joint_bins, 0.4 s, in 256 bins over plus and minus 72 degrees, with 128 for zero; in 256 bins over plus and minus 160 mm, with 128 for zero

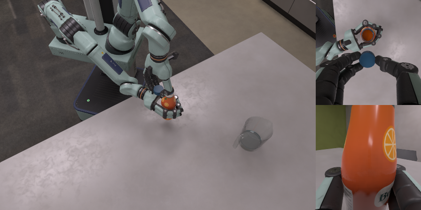R joints -50 84 11 67 141 47 -105, 477 615 130, 27 96 0, 96 -27 1, 0, tips 0 -11 173, 15 1 174, -15 1 174. L joints -19 18 -54 74 -33 101 173, 509 528 307, 0 0 -100, 56 83 0, 29, tips 0 26 176, 15 -27 178, -15 -24 178. Torso joints 381. Camera 1087 688 1085, -54 -15 -83, -27 96 0

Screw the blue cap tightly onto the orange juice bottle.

130 127 130 126 117 124 136 0 128 128 128 128 128 128 128 128 128 112 130 94 130 137 130 129 25 128 128 128 128 128 128 128 128 128 128
